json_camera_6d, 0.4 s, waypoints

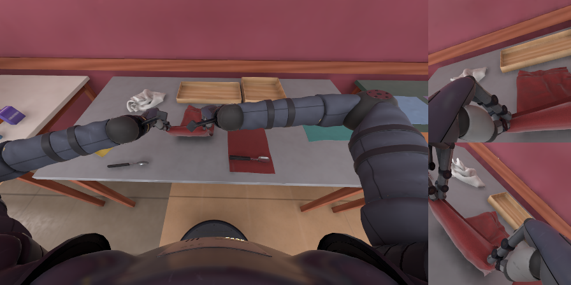R -30 -65 585, -13 44 89, -35 -86 38, 0, tips 11 47 123, 25 46 124, 6 65 124, -10 43 56, -22 42 51. L -195 -66 586, 27 33 90, 24 89 -39, 0, tips 15 -38 125, 24 -47 125, 6 -51 126, -10 -43 56, -22 -42 51. Base. Head 0 54. Camera 585, 0 -58 -81
{"right": {"position": [-0.030, -0.065, 0.585], "rotation": [-0.928, 0.263, -0.264, -0.351, -0.856, 0.379], "gripper": 0.000, "thumb": [0.011, 0.047, 0.123], "index": [0.025, 0.046, 0.124], "middle": [0.006, 0.065, 0.124], "ring": [-0.010, 0.043, 0.056], "little": [-0.022, 0.042, 0.051]}, "left": {"position": [-0.195, -0.066, 0.586], "rotation": [0.932, -0.324, -0.162, 0.240, 0.887, -0.394], "gripper": 0.000, "thumb": [0.015, -0.038, 0.125], "index": [0.024, -0.047, 0.125], "middle": [0.006, -0.051, 0.126], "ring": [-0.010, -0.043, 0.056], "little": [-0.022, -0.042, 0.051]}, "base": [0.000, 0.000, 0.000], "head": [-0.001, 0.950]}

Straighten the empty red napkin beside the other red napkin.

{"right": {"position": [-0.031, 0.044, 0.608], "rotation": [-0.927, 0.325, -0.185, -0.356, -0.919, 0.169], "gripper": 0.000, "thumb": [0.016, 0.053, 0.121], "index": [0.022, 0.043, 0.123], "middle": [0.007, 0.064, 0.123], "ring": [-0.010, 0.043, 0.056], "little": [-0.022, 0.042, 0.051]}, "left": {"position": [-0.197, 0.042, 0.609], "rotation": [0.929, -0.281, -0.241, 0.243, 0.954, -0.177], "gripper": 0.000, "thumb": [0.016, -0.052, 0.121], "index": [0.022, -0.043, 0.123], "middle": [0.006, -0.044, 0.123], "ring": [-0.010, -0.043, 0.056], "little": [-0.021, -0.041, 0.052]}, "base": [0.000, 0.000, 0.000], "head": [-0.001, 0.949]}
